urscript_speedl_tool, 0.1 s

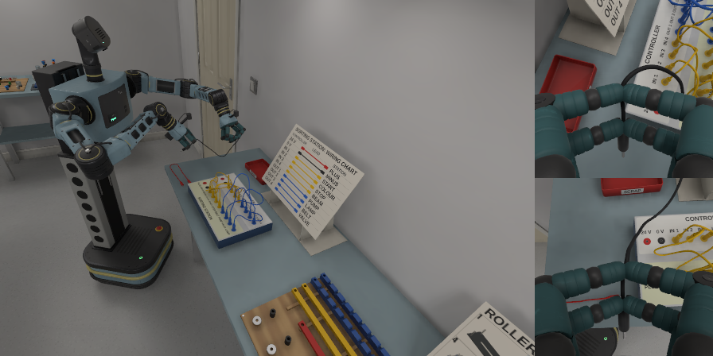R -274 631 1109, 57 77 29, 46 0 -89, 0, tips 19 -5 109, 19 7 109, -19 5 110, -19 -7 109. L -86 631 1164, 47 77 -44, -68 0 -73, 0, tips 19 5 109, 19 -6 109, -19 -6 108, -19 6 108. Base. Camera 862, 5 58 81, 100 -9 0

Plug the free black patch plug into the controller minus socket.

speedl(in_tool([-0.024, 0.060, 0.003, 0.20, 0.31, 0.05]), a=5) # right
rq_move(255) # right
set_thumb([0.000, 0.000, 0.000]) # right
set_index([0.000, 0.000, 0.000]) # right
set_middle([0.000, 0.000, 0.000]) # right
set_ring([0.000, 0.000, 0.000]) # right
speedl(in_tool([-0.036, 0.018, -0.063, 0.01, 0.36, 0.23]), a=5) # left
rq_move(254) # left
set_thumb([0.000, 0.000, 0.000]) # left
set_index([0.000, 0.000, 0.000]) # left
set_middle([0.000, 0.000, 0.000]) # left
set_ring([0.000, 0.000, 0.000]) # left
set_base([0.000, 0.000, 0.00])
